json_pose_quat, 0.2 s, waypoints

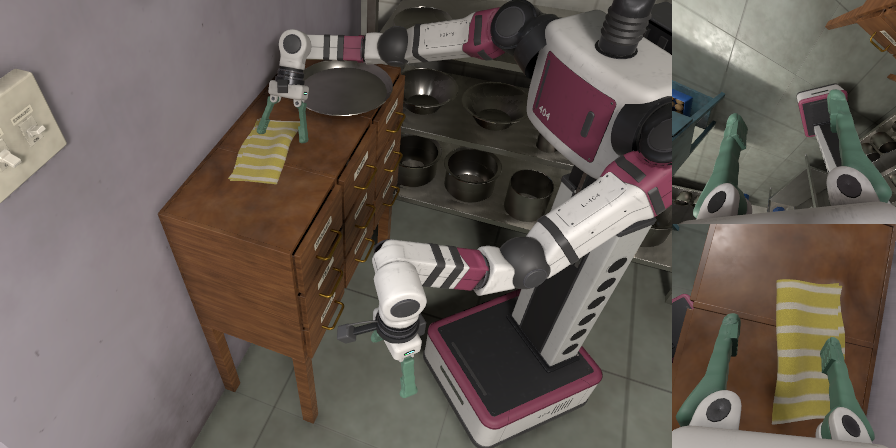R 544 -432 966, 38 42 -82, 71 -71 -4, 100. L 562 211 935, 0 0 -100, 0 -100 0, 100. Camera 813 620 1818, -24 -63 -74, -92 38 -3
{"right": {"position": [0.544, -0.432, 0.966], "rotation": [0.130, -0.884, -0.360, -0.268], "gripper": 0.100}, "left": {"position": [0.562, 0.211, 0.935], "rotation": [0.000, -1.000, 0.000, 0.000], "gripper": 0.100}}

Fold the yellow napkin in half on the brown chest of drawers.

{"right": {"position": [0.543, -0.432, 0.961]}, "left": {"position": [0.562, 0.212, 0.936]}}
